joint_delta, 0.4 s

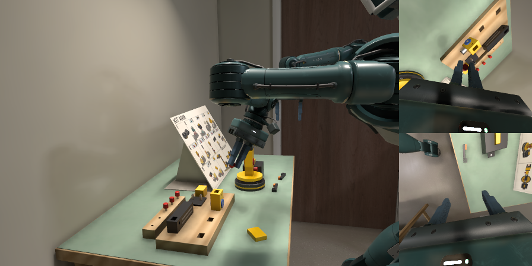R joints 121 56 -119 109 -75 83 -60, 431 -269 982, 0 0 -100, 95 31 0, 74. L joints 93 28 -102 112 69 -102 49, 442 156 905, 27 42 -87, 49 72 50, 14. Torso joints 359. Base. Camera 3 922 1164, 58 -79 -18, -81 -58 -5

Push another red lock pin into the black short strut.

R503500501499503503499500 L519376468499485513774486 T497 B500500500
